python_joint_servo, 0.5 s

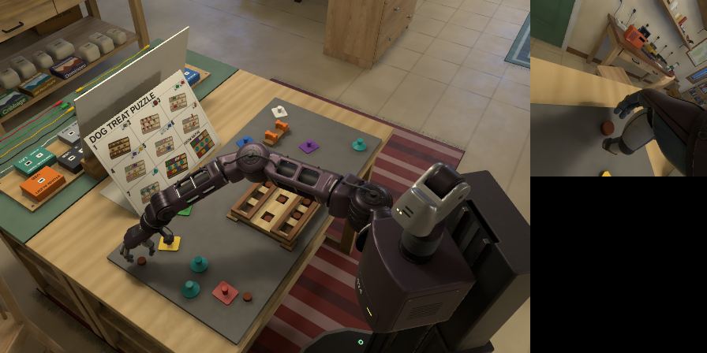R joints 89 49 -113 62 94 -32 11, 626 -326 48, 1 0 -100, 100 8 1, 43, tips 12 12 105, 20 67 105, 6 67 105, -9 34 56, -18 32 50. Torso joints 630. Base. Camera 422 427 1120, -14 -67 -73, -98 20 0
arm.servo_j([1.550, 0.847, -1.978, 1.079, 1.647, -0.557, 0.198])
arm.gripper.move(0.043)
arm.move_thumb(0.012, 0.012, 0.105)
arm.move_index(0.020, 0.067, 0.105)
arm.move_middle(0.006, 0.067, 0.105)
arm.move_ring(-0.009, 0.034, 0.056)
arm.move_little(-0.018, 0.032, 0.050)
torso.move(0.630)
base.move(0.000, 0.000, 0.000)

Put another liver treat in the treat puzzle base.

arm.servo_j([1.522, 0.836, -1.969, 1.057, 1.655, -0.543, 0.183])
arm.move_middle(0.005, 0.067, 0.105)
arm.move_ring(-0.009, 0.034, 0.055)
